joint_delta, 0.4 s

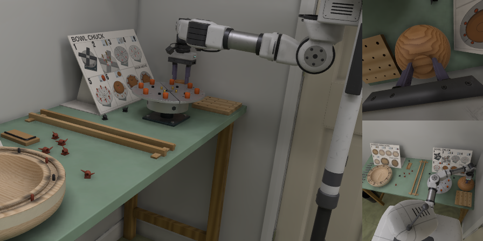R joints -8 93 94 70 -94 -87 29, 801 -285 82, 0 0 -100, 100 -2 0, 47. Torso joints 667. Base. Camera 92 1239 468, 39 -86 -32, -90 -44 8

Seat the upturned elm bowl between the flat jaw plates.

R501557469489458451507490 T499
